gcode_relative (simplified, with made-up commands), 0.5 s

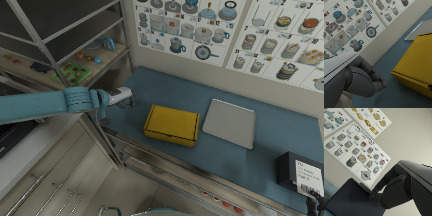R 194 -466 79, 80 -38 -47, 42 -20 88, 0, tips 16 40 123, 16 53 125, 7 45 63. L 504 122 132, 17 -23 -96, -75 60 -27, 0, tips 13 -49 121, 21 -46 124, 5 -50 125. Base. Head 0 52. Camera 117 0 621, 62 0 -79, 0 -100 0

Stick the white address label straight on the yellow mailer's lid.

G4 P0
